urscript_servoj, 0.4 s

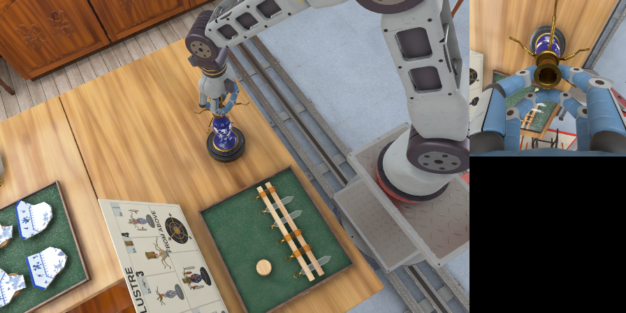R joints 49 24 107 0 49 111, 578 -392 253, 0 0 -100, -94 -34 0, 20, tips 19 -18 146, 18 18 146, -18 5 141, -18 -5 141. Torso joints 494. Base. Camera 755 135 1037, -15 -42 -89, -87 48 -8
servoj([0.8546, 0.4248, 1.8705, -0.0020, 0.8473, 1.9459])
rq_move(214)
set_thumb([0.019, -0.018, 0.146])
set_index([0.018, 0.018, 0.146])
set_middle([-0.018, 0.005, 0.141])
set_ring([-0.018, -0.005, 0.141])
set_torso([0.494])
set_base([0.000, 0.000, 0.0000])

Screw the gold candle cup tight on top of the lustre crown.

servoj([0.8368, 0.4484, 1.8281, 0.0007, 0.8690, 2.8813])
rq_move(245)
set_thumb([0.019, 0.006, 0.135])
set_index([0.018, -0.017, 0.128])
set_middle([-0.018, -0.014, 0.130])
set_ring([-0.018, 0.014, 0.131])
set_base([0.000, 0.000, -0.0001])
